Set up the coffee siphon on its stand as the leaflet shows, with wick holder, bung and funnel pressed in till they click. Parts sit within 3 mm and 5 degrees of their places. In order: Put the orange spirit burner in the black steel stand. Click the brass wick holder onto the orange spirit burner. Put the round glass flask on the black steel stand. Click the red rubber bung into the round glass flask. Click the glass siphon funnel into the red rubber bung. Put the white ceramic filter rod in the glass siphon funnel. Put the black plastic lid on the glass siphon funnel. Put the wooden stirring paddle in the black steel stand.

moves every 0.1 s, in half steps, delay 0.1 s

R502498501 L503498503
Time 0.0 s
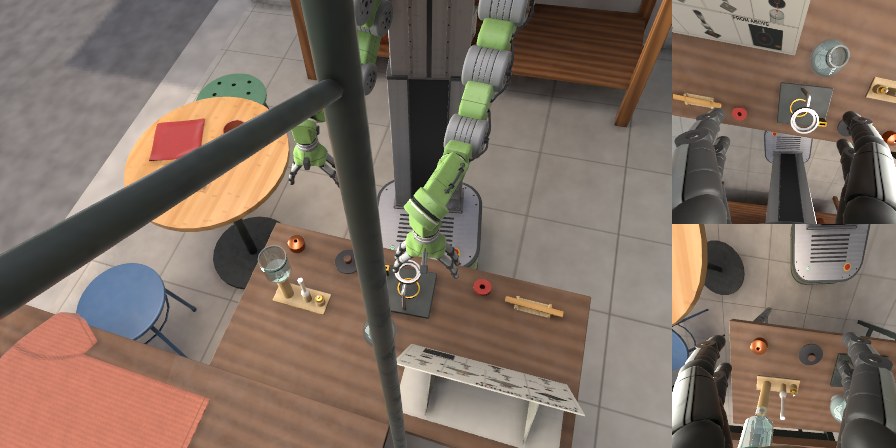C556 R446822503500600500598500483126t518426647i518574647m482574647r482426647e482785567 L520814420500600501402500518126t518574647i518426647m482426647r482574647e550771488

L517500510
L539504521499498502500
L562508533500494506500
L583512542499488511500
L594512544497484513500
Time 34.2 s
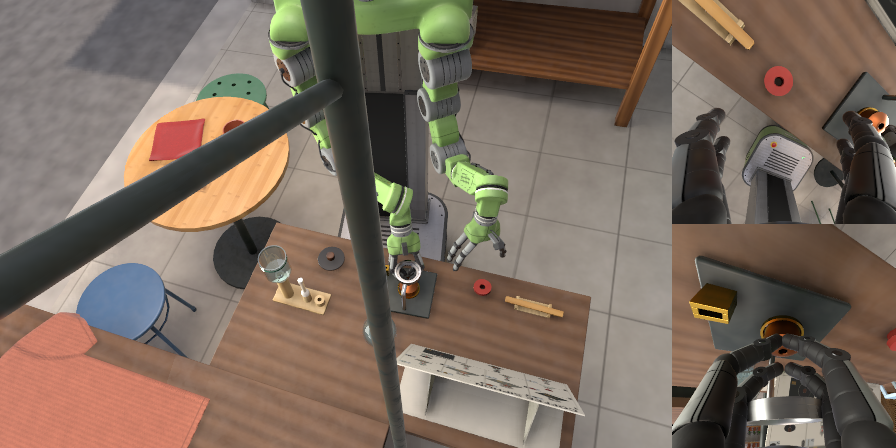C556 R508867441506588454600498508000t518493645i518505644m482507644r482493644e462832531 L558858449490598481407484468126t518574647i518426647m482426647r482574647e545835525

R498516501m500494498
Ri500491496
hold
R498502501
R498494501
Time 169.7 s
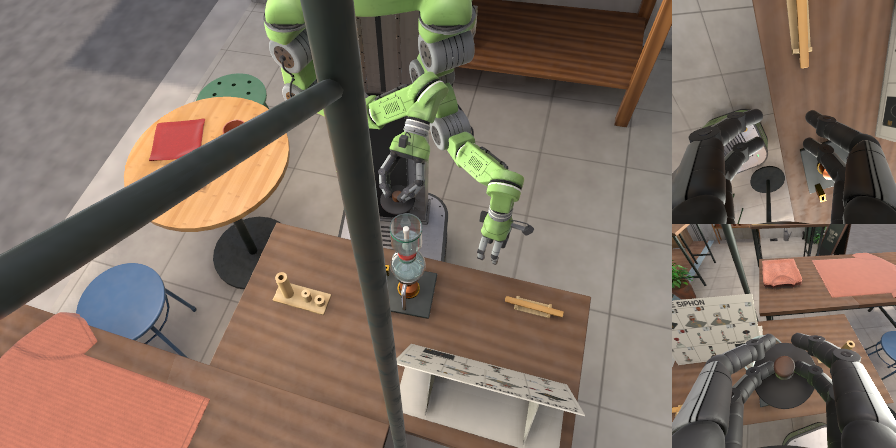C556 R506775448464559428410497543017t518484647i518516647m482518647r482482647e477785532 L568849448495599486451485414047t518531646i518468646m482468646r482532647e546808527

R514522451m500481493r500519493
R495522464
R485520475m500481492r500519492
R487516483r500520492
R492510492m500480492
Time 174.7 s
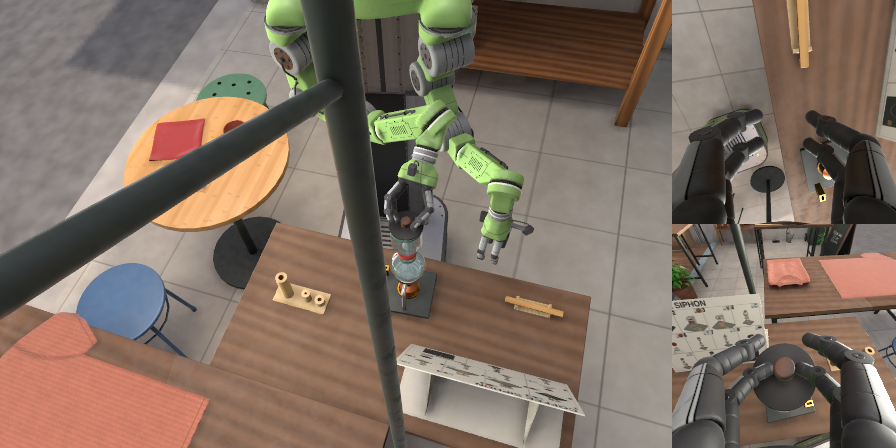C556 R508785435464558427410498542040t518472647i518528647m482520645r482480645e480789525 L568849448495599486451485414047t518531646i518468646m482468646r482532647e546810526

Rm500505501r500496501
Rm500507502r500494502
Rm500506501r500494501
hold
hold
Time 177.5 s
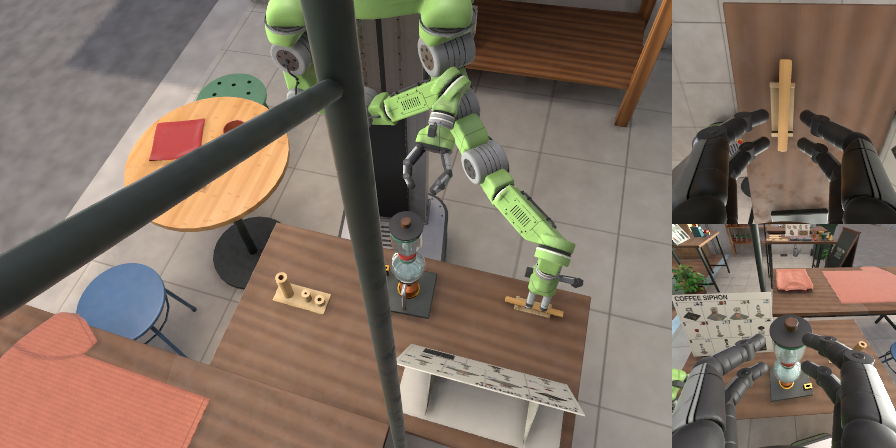C556 R521779456466551421407497538040t518472647i518528647m482528646r482472646e483788536 L595865418500600500465500406034t518525647i518475646m482475647r482524647e564800489

hold
hold
L499518502
L499538502501502502500
L499546504
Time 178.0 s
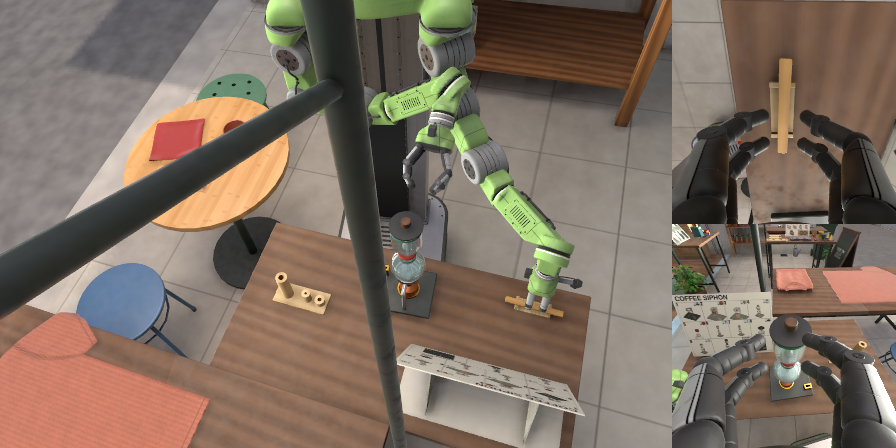C556 R521779457466551421407497537040t518472647i518528647m482528646r482472646e483788536 L595868419499600500464500407034t518525647i518475646m482475647r482524647e563801489

L499540502
L499534502
L499528502
L499522502
L496518501
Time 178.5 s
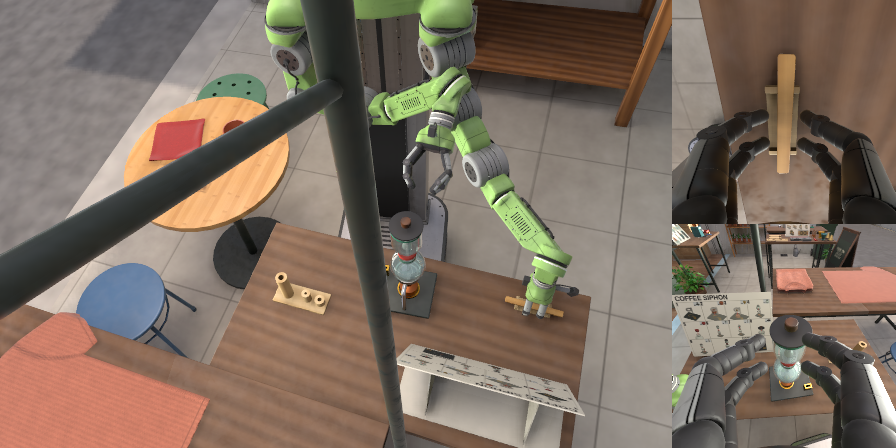C556 R521779456466551421407497537040t518472647i518528647m482528646r482472646e483788536 L595878419499600501464500407034t518525647i518475646m482475647r482524647e564803488

L498508501
hold
hold
hold
L499498502t500497500i500502500m500503500r500497500
Lt500494500i500505500m500505500r500495500
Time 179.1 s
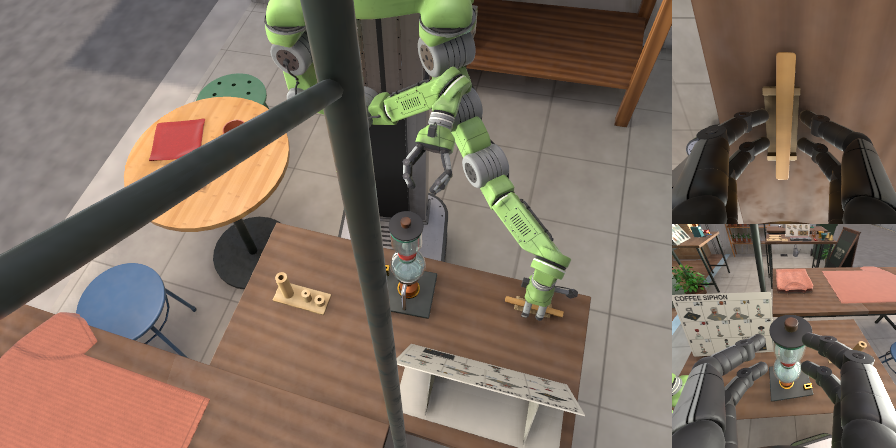C556 R521779456466551421407497538040t518472647i518528647m482528646r482472646e483788536 L595880419499600500464500407033t518525647i518475646m482475647r482524647e564803488

Lm500505500r500495500
Lt500494500i500505500m500505500r500495500
Lt500495500i500505500m500505500r500495500
Lt500494500i500505500m500505500r500495500
Lt500494500i500505500m500505500r500495500
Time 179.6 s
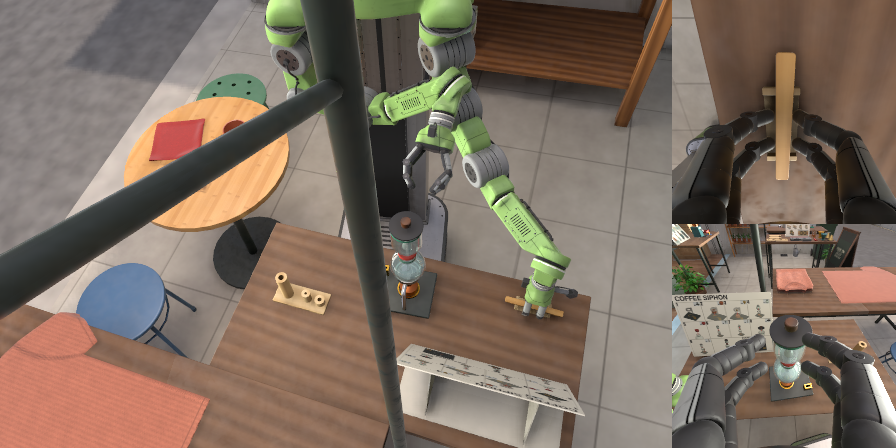C556 R521779456466551421407497538040t518472647i518528647m482528646r482472646e483788536 L595880419499600500464500407017t518516647i518482647m482483647r482517647e564803488

Lt500499500i500501500m500505500r500495500
Lt500496498i500506498m500506498r500494498
Lt500489495i500516493m500515493r500485493
Lt500483492i500524489m500523488r500477488
Lt500482492i500525489m500525488r500476488
Lt500483492i500524489
hold
L499496502
L497486503
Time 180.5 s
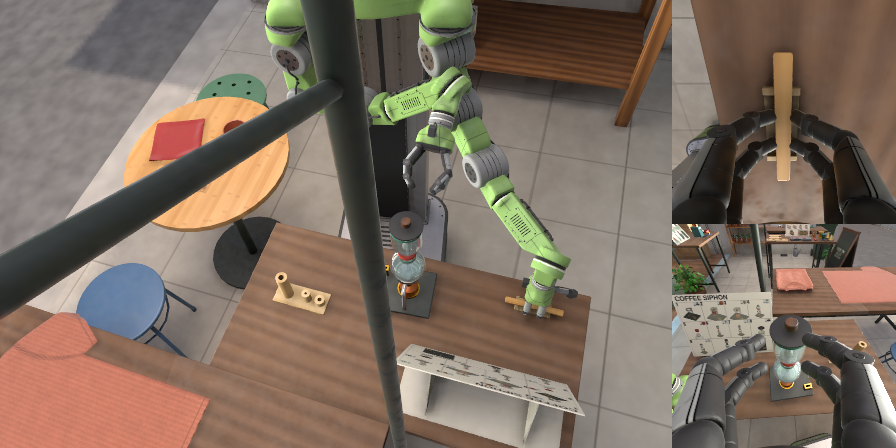C556 R521779456466551421407497538040t518472647i518528647m482528646r482472646e483788536 L595880419499600500464500407012t518513646i518485646m482486646r482514646e564803488

L497474503
L499466502
L501464502
L499476502
hold
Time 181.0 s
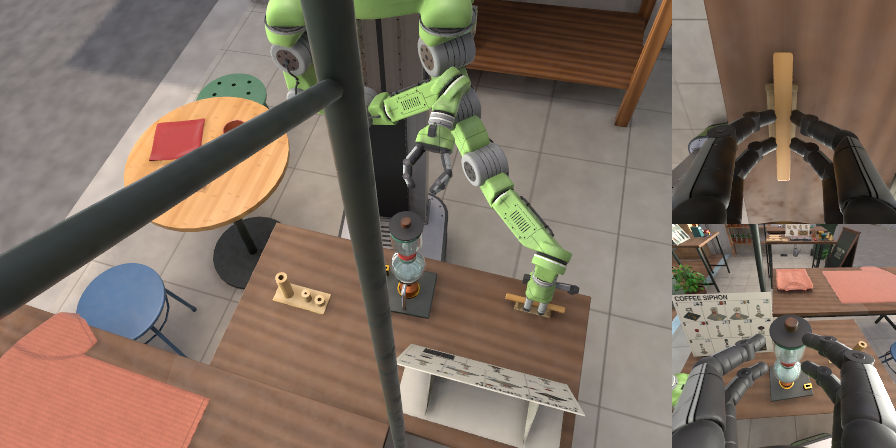C556 R521779456466551421407497538040t518472647i518528647m482528646r482472646e483788536 L595874419499600500464500407012t519513646i518485646m482486646r482514646e564802489

hold
hold
hold
L504490499498504501500
L509484496494506502500
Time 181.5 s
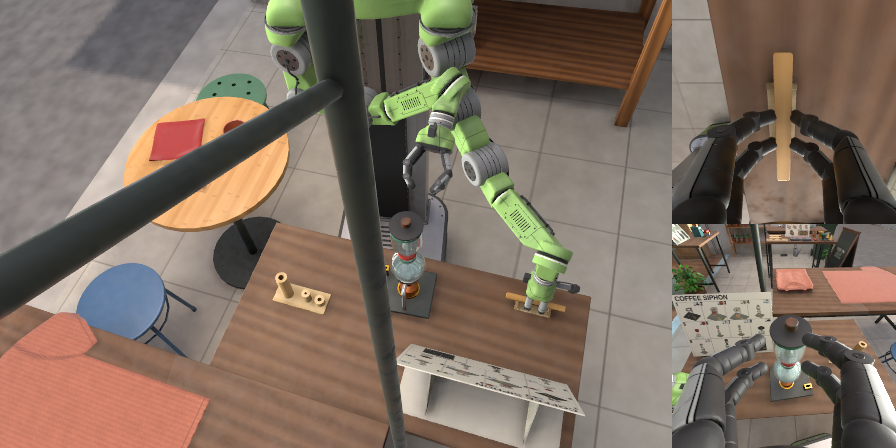C556 R521779456466551421407497538040t518472647i518528647m482528646r482472646e483788536 L595873419499600500463500407012t519513646i518485646m482486646r482514646e564802488

L511478495492504500500
L510476499493502498500
L506482500
hold
hold
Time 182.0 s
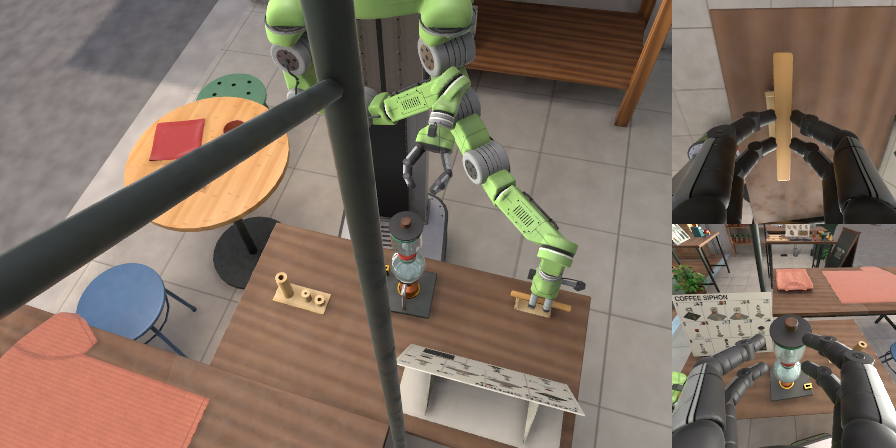C556 R521779457466551421407497538040t518472647i518528647m482528646r482472646e483788536 L598869417499600496461496408012t519513646i518485646m482486646r482514646e565802490

hold
R499494502 L499494502
R499482502e501486498 L499482502e501482498
R497466503e502468499 L499466502e501464498
R497454505499500498500e500454500 L499452502e501452498
R497446505e501448498 L499444504e501450498
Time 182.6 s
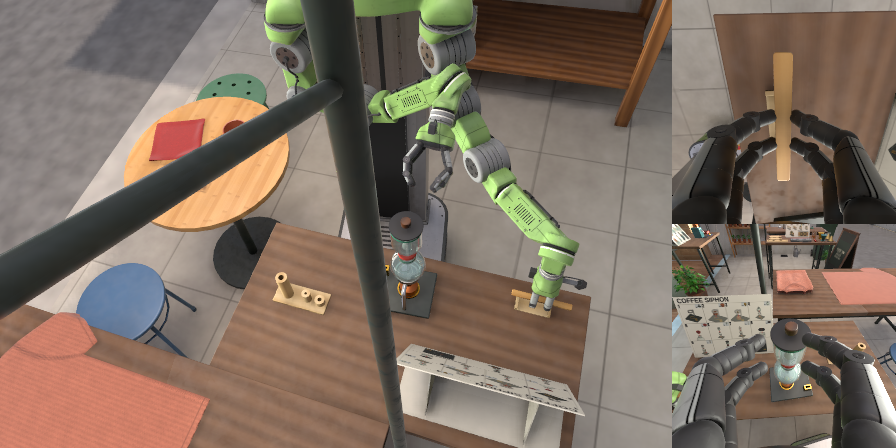C556 R521776456466551421407497537040t518472647i518528647m482528646r482472646e483785536 L598865417499600496461496408012t519513646i518485646m482486646r482514646e565798489

R499442502e505448497 L499440502e501450498
R499446502e505450497 L499446502e501452498
R499452502e502452499 L499450502e501452498
R499456502e500456500 L499454502e501452498
R497464503e498460501 L499464502e501456498
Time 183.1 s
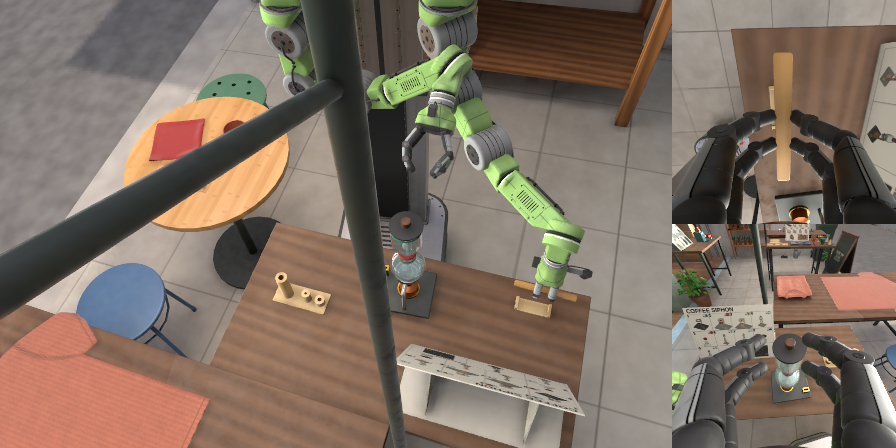C556 R521762456466551421407497537040t518472647i518528647m482528646r482472646e484771536 L598851417499600496461496408012t519513646i518485646m482486646r482514646e565785490

R497480503e498476501 L499480502e501470498
hold
hold
R499498502
hold
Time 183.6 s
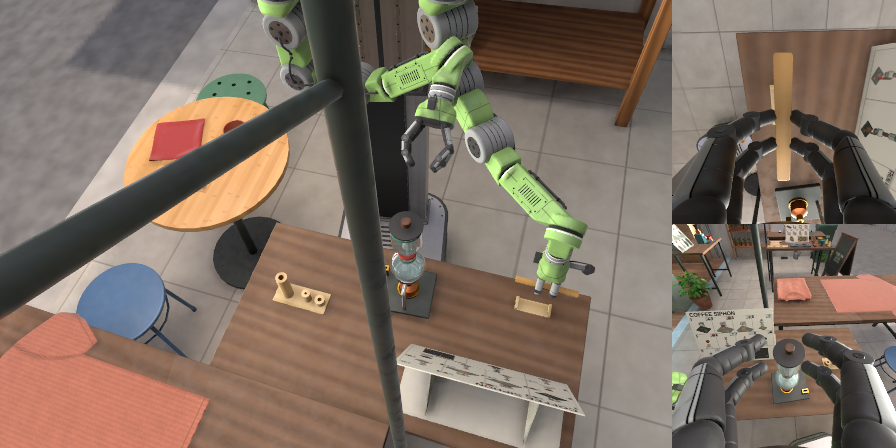C556 R521757456466551421407497537040t518472647i518528647m482528646r482472646e483766536 L598846417499600496461496408012t519513646i518485646m482486646r482514646e565779489

hold
B500495500
B500483500
B500472500
B500471500
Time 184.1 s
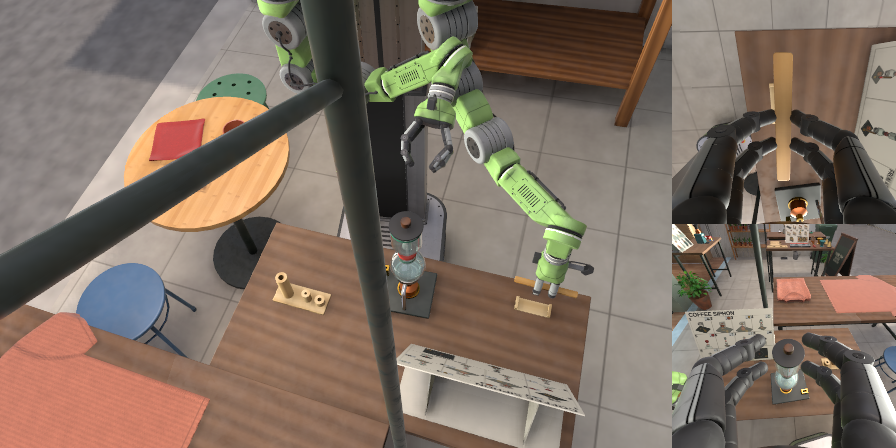C556 R520757457466551421407497537040t518472647i518528647m482528646r482472646e480766537 L596847417498600496461496408012t519513646i518485646m482486646r482514646e562779490

B500481499
hold
hold
hold
hold
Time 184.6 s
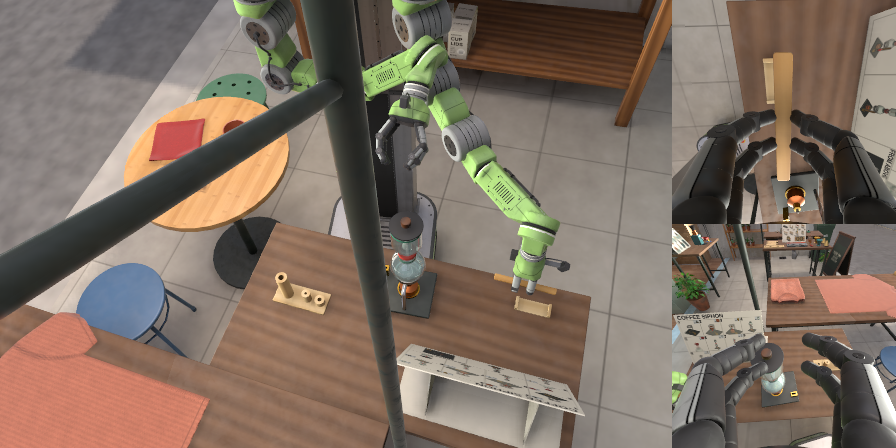C556 R507757459467551421407498538040t518472647i518528647m482528646r482472646e472766538 L585845419500600496460496408012t519513646i518485646m482486646r482514646e553779491

hold
hold
hold
hold
hold
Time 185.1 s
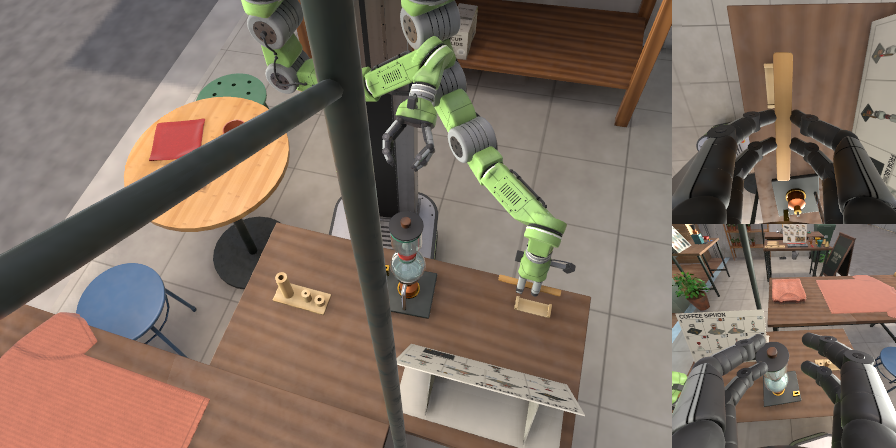C556 R509757458467551421407498538040t518472647i518528647m482528646r482472646e472766538 L586846419499600496461496408012t519513646i518485646m482486646r482514646e554779491

R506500500 L504502501
B494500500
R497498503 B480500500
B466500499
B460500499
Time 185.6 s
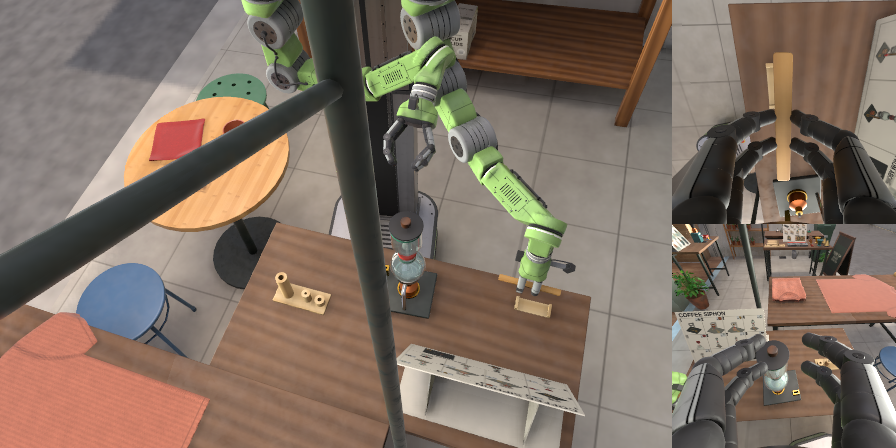C556 R510758459466552421407497538040t518472647i518528647m482528646r482472646e473766542 L587847421499600497461496408012t519513646i518485646m482486646r482514646e554779495

B464500500
B477500500
hold
hold
hold
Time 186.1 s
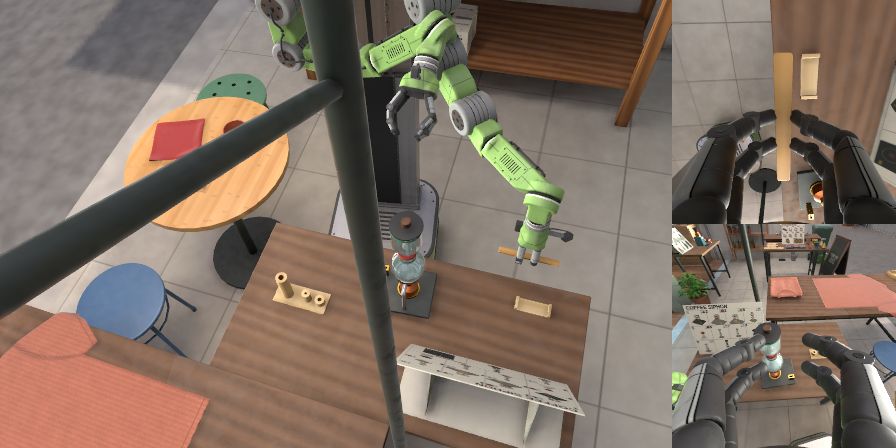C556 R513756480466550420407497538040t518472647i518528647m482528646r482472646e475766556 L590845440499600494460494408012t519513646i518485646m482486646r482514646e557779509

hold
hold
hold
hold
hold
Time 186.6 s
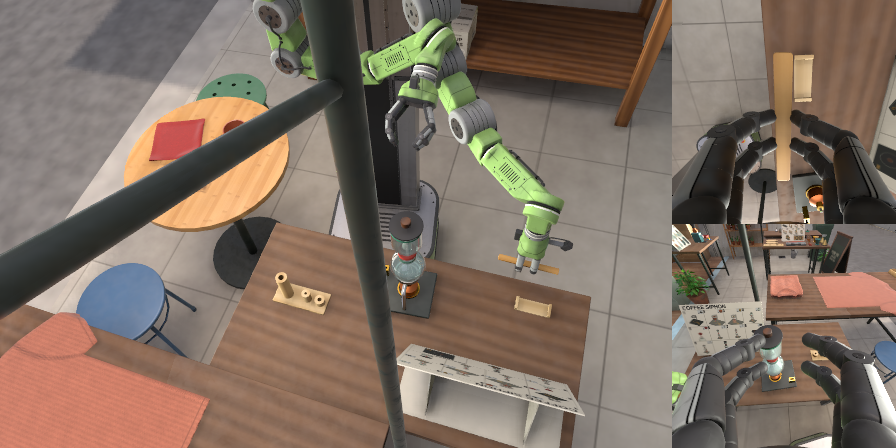C556 R512757475466551421407497538040t518472647i518528647m482528646r482472646e475766556 L589846436499600496460496408012t519513646i518485646m482486646r482514646e556779509

hold
hold
R477516492501502498500 L472500510497506495500
R455532493502506493500 L445500527491512490500
R434546493507512488500 L423500543485516483500
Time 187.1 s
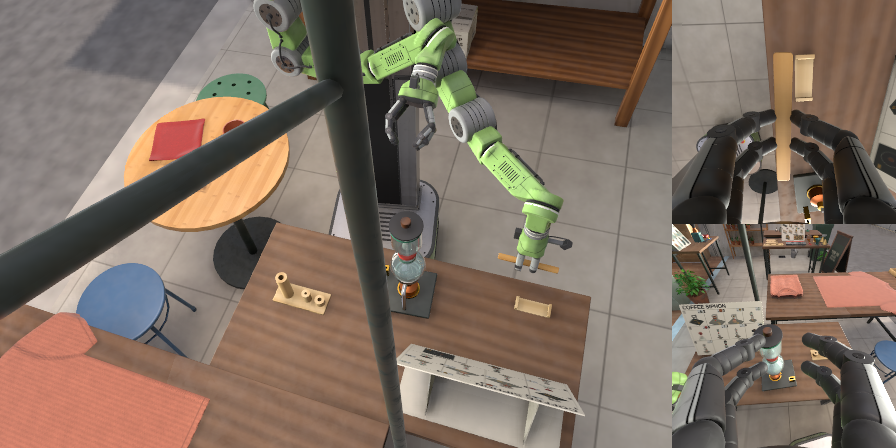C556 R511759474466552421408497538040t518472647i518528647m482528646r482472646e474767556 L588847436500600495459496409012t519513646i518485646m482486646r482514646e555781510

R424554487510518483500 L416496551480520478500
R422560479513522480500 L418500551480522478500
R425564474515524479500 L427506544480522478500
R429562473515526477500 L432510539478522479500
R430558477515526477500 L434512538476522480500
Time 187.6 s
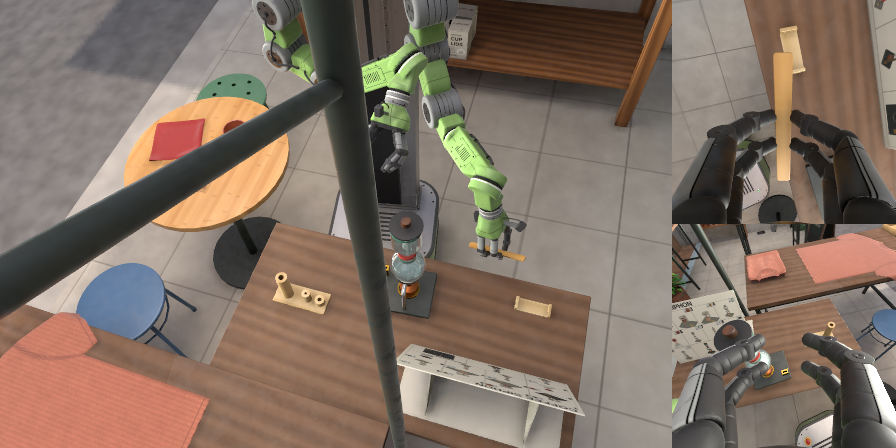C556 R492774470463564433416507553040t518472647i518528647m482528646r482472646e464773553 L568847447516596477442490419012t519513646i518485646m482486646r482514646e539794536

R429552484514524476500 L438510537476522480500
R427552488516524475500 L439508535476522480500
R426550487516524475500 L440508530475522482500
R429550484514524476500 L443510528475520482500
R428554480514524476500 L447512525475520482500
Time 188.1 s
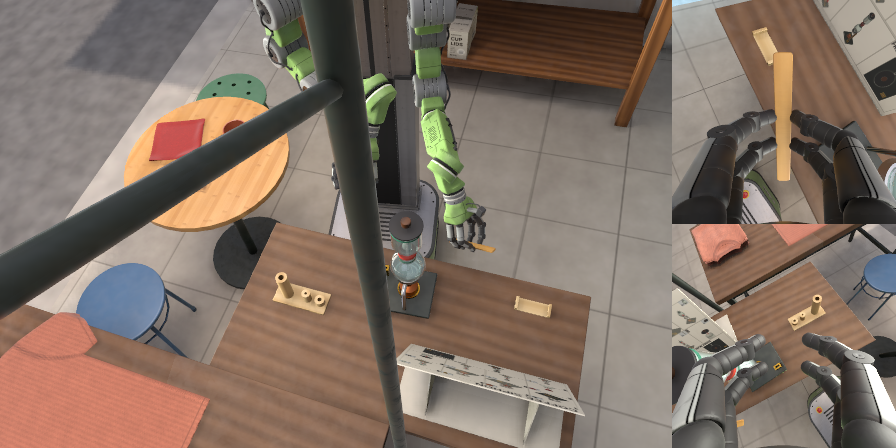C556 R473789465466581452433515572040t518472647i518528647m482528646r482472646e455778550 L552849455526584453425486435012t519513646i518485646m482486646r482514646e534798562

R426556478516524475500 L448512522472522481500
R424558479516522475500 L447512520473522482500
R424560479514522476500 L447510518473522482500
R422562477513520478500 L447510518473522482500
R422562477511518480500 L447510518473524484500
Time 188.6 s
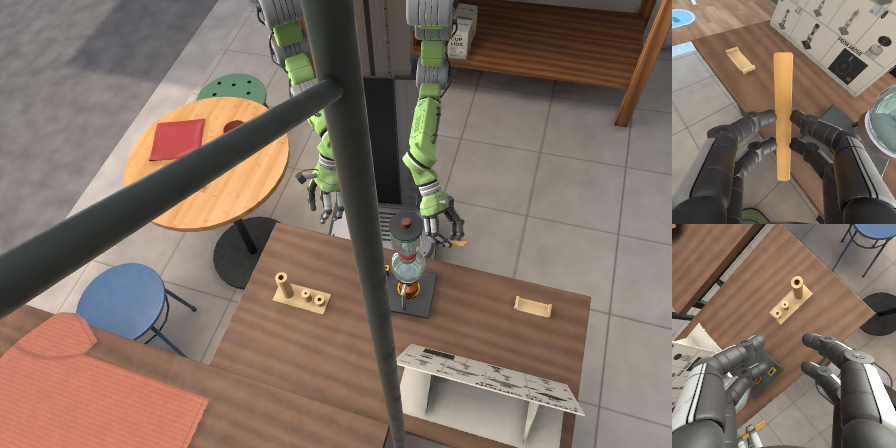C556 R454806459478593471454517587040t518472647i518528647m482528646r482472646e446782544 L539852459528565430412487454012t519513646i518485646m482486646r482514646e539799578

R426562480510514483500 L448512516474524486500
R433556483507510488500 L448510516474524486500
R449542487502506493500 L446508516474524486500
R466526490 L446508516474526488500
R484512496500500500500 L446506516474526488500
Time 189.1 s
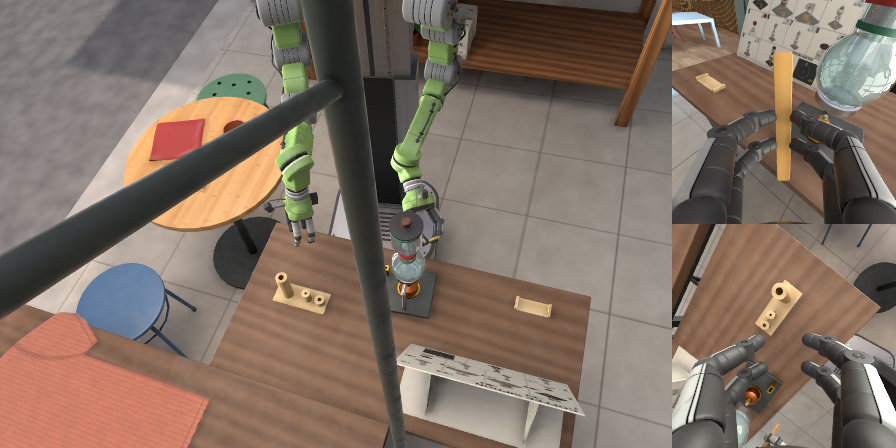C556 R436821454489598481467514593040t518472647i518528647m482528646r482472646e439786539 L524854462518543411403492476012t519513646i518485646m482486646r482514646e547800582

L446500514473526491500
L442496513473528493500
L440494510475528492500
L437492504476530494500
L435490497474530497500
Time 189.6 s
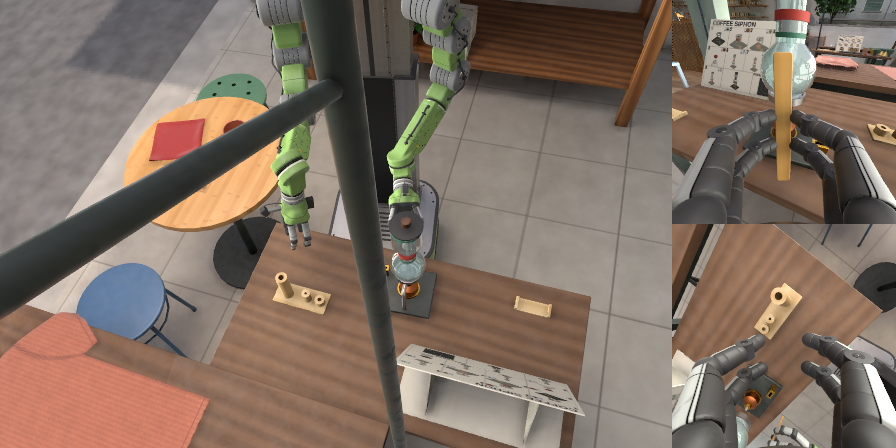C556 R434823453489598481467514593040t518472647i518528647m482528646r482472646e438786539 L508853465498520402400498502012t519513646i518485646m482486646r482514646e551802579

L439488481477528498500
L447488464482524501500
L463492456488516501500
L480494456494508500500
L488496462
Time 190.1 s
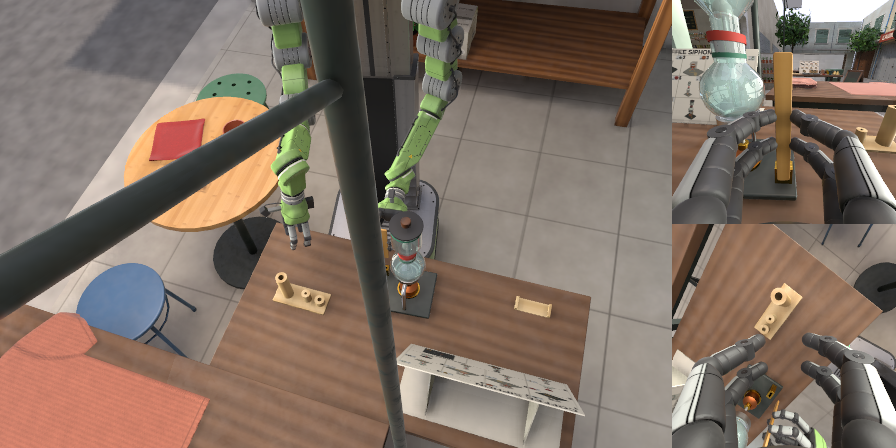C556 R434823453489598481467514593040t518472647i518528647m482528646r482472646e438786539 L493851459476502403403502524012t519513646i518485646m482486646r482514646e544805572

L492496469500502500500
L498498484
L501498496
L501498502
hold
